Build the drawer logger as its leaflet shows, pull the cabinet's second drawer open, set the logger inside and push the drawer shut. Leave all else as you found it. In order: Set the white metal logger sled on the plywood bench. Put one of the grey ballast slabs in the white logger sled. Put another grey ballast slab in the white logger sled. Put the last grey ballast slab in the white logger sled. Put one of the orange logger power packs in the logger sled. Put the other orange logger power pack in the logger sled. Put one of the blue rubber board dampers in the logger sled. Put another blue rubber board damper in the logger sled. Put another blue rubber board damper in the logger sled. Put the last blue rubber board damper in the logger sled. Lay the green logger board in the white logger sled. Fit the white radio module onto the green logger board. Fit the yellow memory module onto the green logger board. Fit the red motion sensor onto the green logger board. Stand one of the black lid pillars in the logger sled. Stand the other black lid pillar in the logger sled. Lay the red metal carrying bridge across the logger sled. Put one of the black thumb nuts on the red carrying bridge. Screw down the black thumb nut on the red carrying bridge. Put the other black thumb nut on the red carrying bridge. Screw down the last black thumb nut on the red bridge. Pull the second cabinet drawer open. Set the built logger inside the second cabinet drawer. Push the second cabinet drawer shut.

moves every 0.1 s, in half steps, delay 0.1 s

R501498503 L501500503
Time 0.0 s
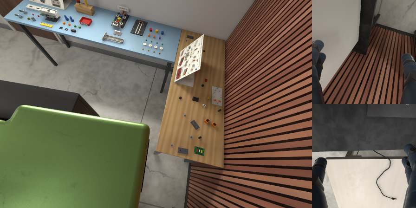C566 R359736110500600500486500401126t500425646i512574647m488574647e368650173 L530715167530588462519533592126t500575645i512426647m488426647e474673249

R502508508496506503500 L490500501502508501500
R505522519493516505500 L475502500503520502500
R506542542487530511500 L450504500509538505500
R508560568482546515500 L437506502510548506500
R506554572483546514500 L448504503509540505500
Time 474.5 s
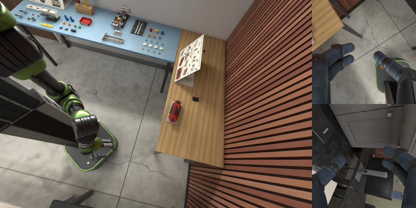C566 R319696114573537443528407475062t500460645i512539646m488539646e322668218 L462680260543589483424524439033t500525646i512476647m488476647e398671331

R549620599540476528500
R553616607540474528500
R557610611541472530500
R558606615541468533500
R558600618541466533500
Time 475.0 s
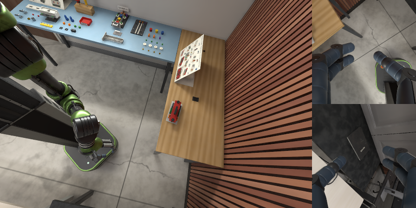C566 R329722134571563469550424458062t500460645i512539646m488539646e328671225 L462680260543589483424524439033t500525646i512476647m488476647e398671331

R553592625541462535500
R550584631538460538500
R547574639535454541500
R547564645535450544500
R542552652529444546500
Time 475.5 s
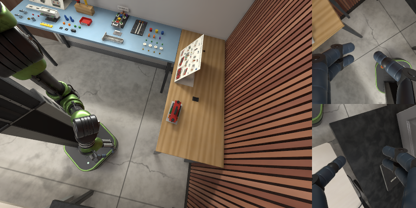C566 R341742163552585510580456459062t500460645i512539646m488539646e333672236 L462680260543589483424524439033t500525646i512476647m488476647e398671331

R537542657525438548500
R531530662515430546500
R525518665507422540500
R512500666496416525500
R498482660487412507500
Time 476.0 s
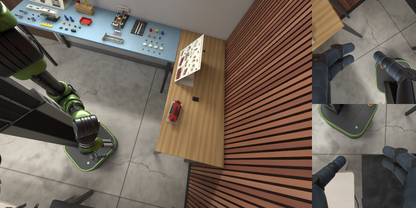C566 R348750195511592536599489498062t500460645i512539646m488539646e327671254 L462680260543589483424524439033t500525646i512476647m488476647e398671331

R479454648479414486500
R461426632476416471500
R444404607473424465500
R433392581473432465500
R440400553474446472500
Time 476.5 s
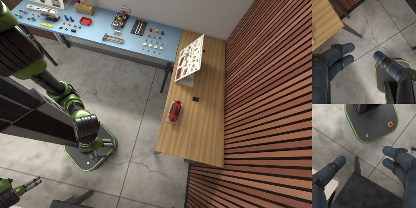C566 R341739222502597524582485555062t500460645i512539646m488539646e294654280 L462680260543589483424524439033t500525646i512476647m488476647e398671331

R455418531479460481500
R474446516486474488500
hold
hold
hold
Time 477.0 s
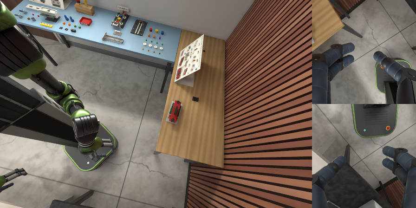C566 R334726228508599515565484574062t500460645i512539646m488539646e285640292 L462680260543589482424524439033t500525646i512476647m488476647e398671331

hold
hold
hold
hold
R499502499
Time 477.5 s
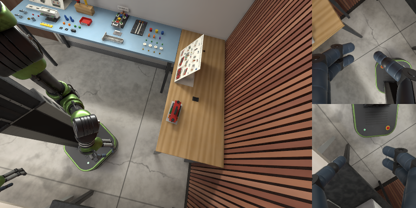C566 R334726228508599514565484574062t500460645i512539646m488539646e285640293 L462680260543589483424524439033t500525646i512476647m488476647e398671331

hold
R500502497
hold
hold
hold
hold
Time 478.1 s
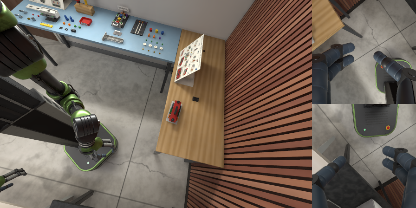C566 R334726227508599514565484574062t500460645i512539646m488539646e287640294 L462680260543589483424524439033t500525646i512476647m488476647e398671331

B501505499
B502514498
B504525496
B506535494
B508545493
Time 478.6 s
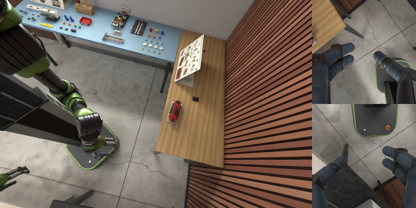C566 R338726231509599515565483574062t500460645i512539646m488539646e291640298 L466679263543589482424525440033t500525646i512476647m488476647e403671334

R508498506 B509553492
B510558491
B511561490
B511562490
B510560490
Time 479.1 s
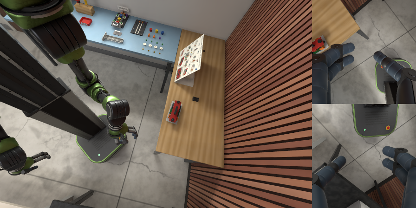C566 R364726253509599514568484571062t500460645i512539646m488539646e321640322 L494680280542589481422524443033t500525646i512476647m488476647e433671353

B510557490
B509551491
B507543493
B505534495
B504524496
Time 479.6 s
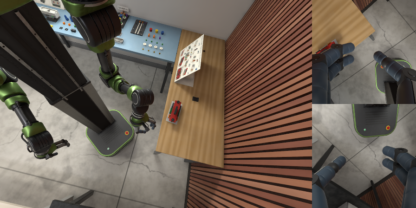C566 R383726268509599513570484570062t500460645i512539646m488539646e339640336 L513680292541589479420524445033t500525646i512476647m488476647e452671365

B502512498
hold
hold
hold
hold
